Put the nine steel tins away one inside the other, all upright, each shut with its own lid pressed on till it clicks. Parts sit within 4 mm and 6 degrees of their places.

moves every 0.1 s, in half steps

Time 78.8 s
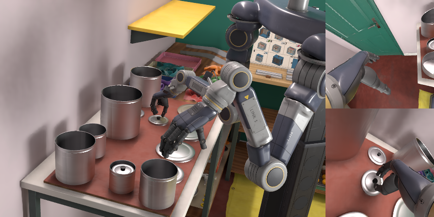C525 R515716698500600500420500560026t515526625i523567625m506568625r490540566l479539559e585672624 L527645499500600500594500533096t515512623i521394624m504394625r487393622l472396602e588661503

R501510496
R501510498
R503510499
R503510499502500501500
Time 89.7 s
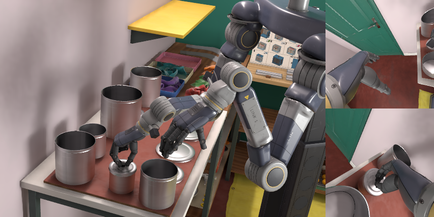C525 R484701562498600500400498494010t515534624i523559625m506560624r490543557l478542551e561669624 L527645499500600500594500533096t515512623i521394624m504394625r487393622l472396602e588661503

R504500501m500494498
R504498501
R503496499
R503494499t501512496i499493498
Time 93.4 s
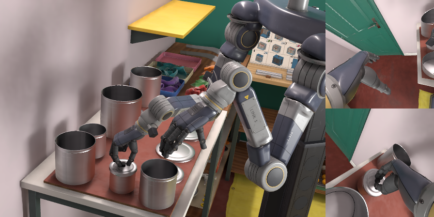C525 R484701562500600500400500494015t515529624i524557626m507561626r490540566l479539560e560669623 L527645499500600500594500533096t515512623i521394624m504394625r487393622l472396602e588661503

Rt502517495i498494497m499490496r500500497l500500497
Rt501514496i498495497m499492497l501500497
R504500501t501515495i498493497m500493497r500500497
Rt501517494i498492496m500492496r500500497l501501497
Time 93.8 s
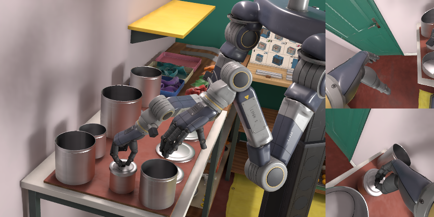C525 R484701563500600500400500494010t515532624i523557625m506558625r490540563l480539557e560669623 L527645499500600500594500533096t515512623i521394624m504394625r487393622l472396602e588661503

R502500501t501518494i498491496m500491496
R503500499r500500497
Ri499492497r500500497l500500498
Rl500500498
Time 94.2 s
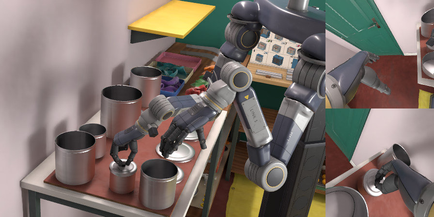C525 R484701563500600500400500494009t515533624i524556624m506558625r490540559l479540554e560669623 L527645499500600500594500533096t515512623i521394624m504394625r487393622l472396602e588661503

Rr500501497l500500498
hold
R503500499
R503498499m499490496r500501499l500501499
hold
R503496499
R503494499i498493498r499501499l500501499
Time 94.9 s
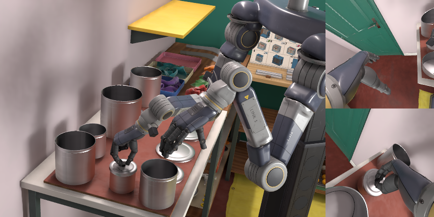C525 R484700563500600500400500494007t515534623i524556624m505557625r490542557l479541551e560669623 L527645499500600500594500533096t515512623i521394624m504394625r487393622l472396602e588661503

R503494499
R503496499
R503494499t502513495i499495498m500492496r500501500
R501492498t502514495i499494498m500491496
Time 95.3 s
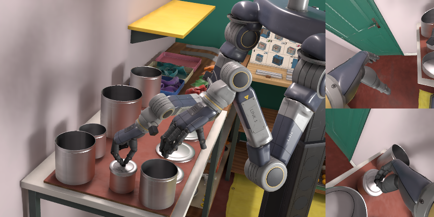C525 R484699563500600500400500494000t515539622i523553624m505556625r490543556l478542551e560669623 L527645499500600500594500533096t515512623i521394624m504394625r487393622l472396602e588661503

R501490498500500500500t502515494m500491495
R503492499i498493497m500490495l500500501
Rt502517493
R504496499t502518492i498492496e490498505
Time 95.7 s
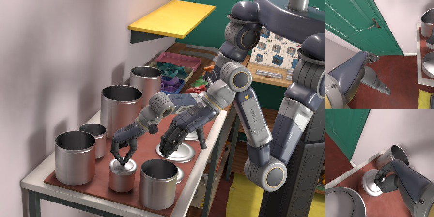C525 R484698563500600500400500494000t516539622i523553624m506555625r490543556l478542551e559668623 L527645499500600500594500533096t515512623i521394624m504394625r487393622l472396602e588661503

Rm500489494
Rt502520491i498491496
Rt503521490m499488493
Ri498491496
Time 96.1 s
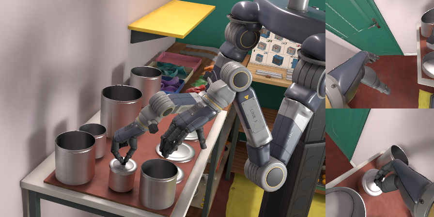C525 R484697563500600500400500494000t516539622i523553624m506555625r490543556l478542551e558668624 L527645499500600500594500533096t515512623i521394624m504394625r487393622l472396602e588661503

hold
hold
hold
hold
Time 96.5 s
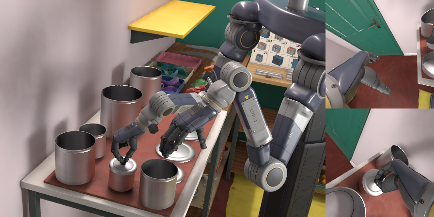C525 R484698563500600500400500494000t516540622i523553624m505555624r490543556l478542551e558668624 L527645499500600500594500533096t515512623i521394624m504394625r487393622l472396602e588661503

R503500499
R503502499
R503504499
R501504498
R500504500
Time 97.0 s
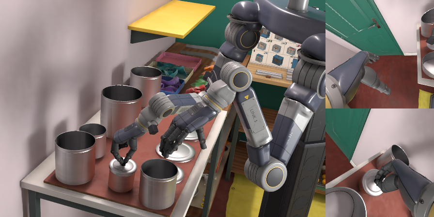C525 R484698563500600500400500494000t516540622i523553624m505555624r490543556l478542551e558668624 L527645499500600500594500533096t515512623i521394624m504394625r487393622l472396602e588661503

R499502502
R499502504
R499504504
hold
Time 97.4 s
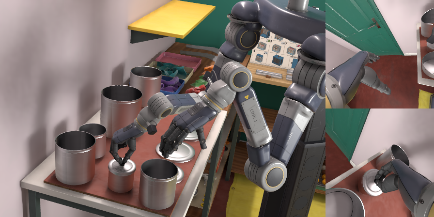C525 R483699563500600500400500494000t515540622i523553624m505555624r490543556l478542551e558668624 L527645499500600500594500533096t515512623i521394624m504394625r487393622l472396602e588661503

R502504501t503519492
Rt502512495i499496498m501494496r500499501l501499501
Rt500496500i500507500m501505499r500498506l501498505
R504502499t499484503i501510501m501512501r500498508l500499505
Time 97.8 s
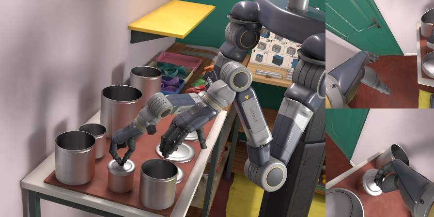C525 R482699564500600500400500494000t516541622i523555624m505557624r490542558l479540553e558668624 L527645499500600500594500533096t515512623i521394624m504394625r487393622l472396602e588661503

Rt499482503i501513502m501513501l500499504
Rt500484502i501515502m501511501r500499504
Rt500495500i500507500m501504500r500500502l500500502
Rm500501500r500500501
